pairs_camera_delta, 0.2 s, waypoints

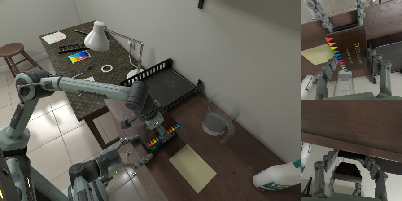R -34 187 639, 78 -20 60, -57 -64 52, 84. L 28 104 610, 25 47 85, -57 -64 52, 88. Camera 1579, 0 -63 -78

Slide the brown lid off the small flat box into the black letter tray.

R: position x=+0 y=+0 z=+0 rotation rx=+0.1 ry=+0.1 rz=-0.1 grip=-4 | L: position x=-1 y=-7 z=-7 rotation rx=+0.8 ry=+0.9 rz=-0.7 grip=-12
